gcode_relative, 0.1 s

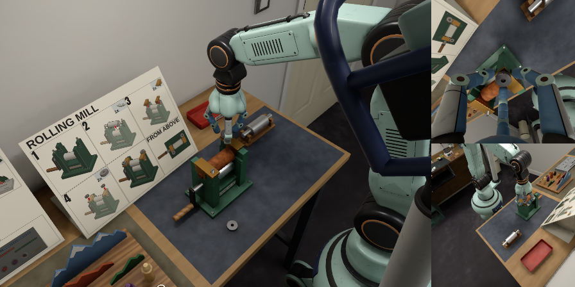R 402 -19 181, 0 0 -100, -99 -16 0, 36, tips 0 -26 147, 23 13 146, -22 13 146. Base. Camera 47 519 820, 40 -56 -73, -81 -59 0

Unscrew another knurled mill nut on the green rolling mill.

G91 G1 X0.0 Y0.0 Z0.0 A0.0 B0.0 C0.5 S28.0
M100 (thumb) 0.0 2.5 0.0
M100 (index) -1.5 -1.1 0.0
M100 (middle) 2.0 -1.0 0.0
